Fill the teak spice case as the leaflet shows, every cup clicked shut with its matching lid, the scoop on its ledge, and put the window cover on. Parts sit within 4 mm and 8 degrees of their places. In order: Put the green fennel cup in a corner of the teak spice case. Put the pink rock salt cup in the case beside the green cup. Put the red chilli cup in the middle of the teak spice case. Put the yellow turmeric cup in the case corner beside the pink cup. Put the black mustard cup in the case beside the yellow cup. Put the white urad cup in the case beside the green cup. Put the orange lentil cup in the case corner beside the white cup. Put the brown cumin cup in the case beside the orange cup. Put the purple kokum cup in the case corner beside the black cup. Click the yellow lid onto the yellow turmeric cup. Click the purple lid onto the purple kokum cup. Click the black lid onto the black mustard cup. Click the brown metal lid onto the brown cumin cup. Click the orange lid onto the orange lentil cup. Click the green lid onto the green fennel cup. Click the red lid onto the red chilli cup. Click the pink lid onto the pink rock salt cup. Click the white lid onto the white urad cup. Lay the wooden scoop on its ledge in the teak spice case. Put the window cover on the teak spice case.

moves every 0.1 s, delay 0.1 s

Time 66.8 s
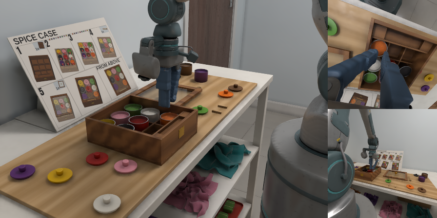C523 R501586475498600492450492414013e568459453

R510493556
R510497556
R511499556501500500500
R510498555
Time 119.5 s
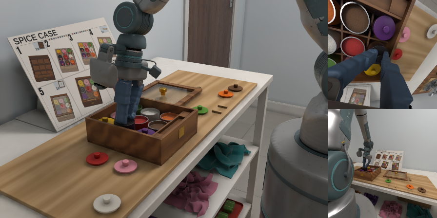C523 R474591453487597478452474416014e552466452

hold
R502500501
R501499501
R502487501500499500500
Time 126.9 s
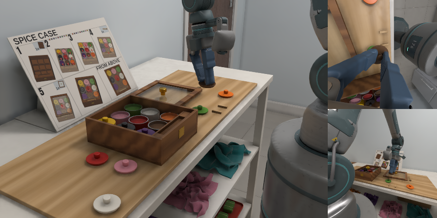C523 R534585510516597480559475423014e574461472

R465491450499491500500
R465491450499490501500
R465491451499490501500
R465492451499490501500
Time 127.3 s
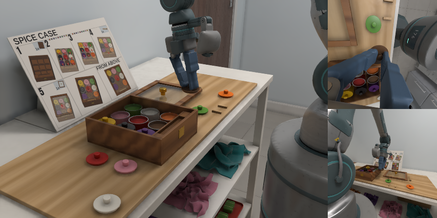C523 R520581489519597483569474433014e571460462

R465492451499490500500
R466493451499490501500
R467500453499490501500
R470509457499491501500
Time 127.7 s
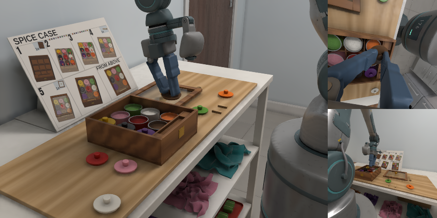C523 R506579469521597486578475443014e565460454

R479517471499493500500
R490518486499495501500
R498513496
R500506499499499501500
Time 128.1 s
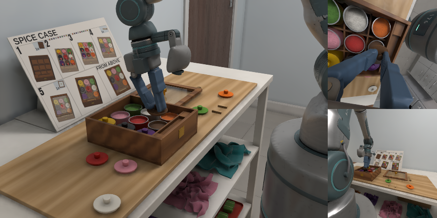C523 R498585459522597487583474451014e557464451

R500502499
hold
hold
hold
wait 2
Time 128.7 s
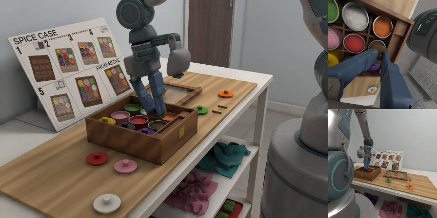C523 R498587459522597487584474452014e556464451

hold
hold
R502498500
R503498501
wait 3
R501504503
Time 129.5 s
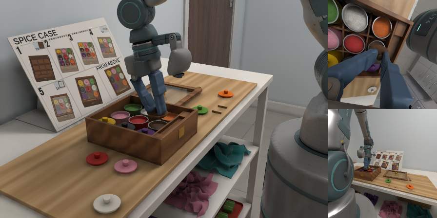C523 R498587459522597487584474452014e556464451

R501509505
R501513504
R502513501
R503512499
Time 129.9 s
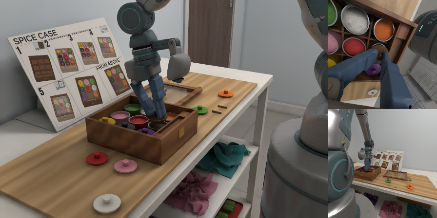C523 R498591460522597486584474452014e554465452

R503510499
R502510500
R502510500
R502508501
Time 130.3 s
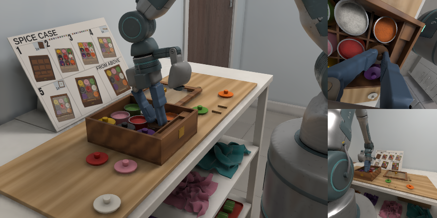C523 R499595460522597486584474452014e551467452

R502505501
R502493501
R502482501
R503481500
